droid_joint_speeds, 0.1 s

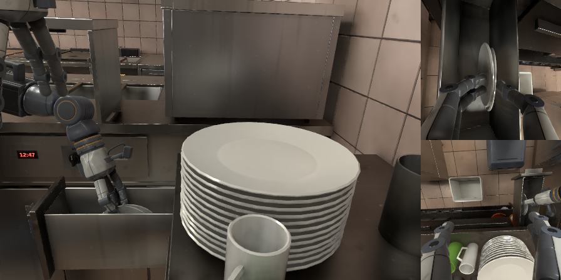R joints 6 115 170 0 -115 -95, 583 -222 1149, 0 0 -100, 0 100 0, 126, tips 0 -75 146, 12 74 147, -12 74 147. L joints -12 79 77 15 -54 97, 622 -8 837, 38 -30 -87, -5 -95 31, 13, tips 0 16 145, 12 -14 146, -12 -14 146. Torso joints 632. Camera 774 -590 1244, 8 93 -37, 100 -7 4

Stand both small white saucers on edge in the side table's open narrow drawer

[0.00, 0.00, 0.000, 0.00, 0.00, 0.00, 0.00, 0.000, 0.000, 0.000, 0.000, 0.000, 0.000, 0.000, 0.000, 0.000, -0.02, 0.05, -0.006, -0.02, -0.05, 0.04, 0.89, 0.000, 0.000, 0.000, 0.000, 0.000, 0.000, 0.000, 0.000, 0.000, 0.000]
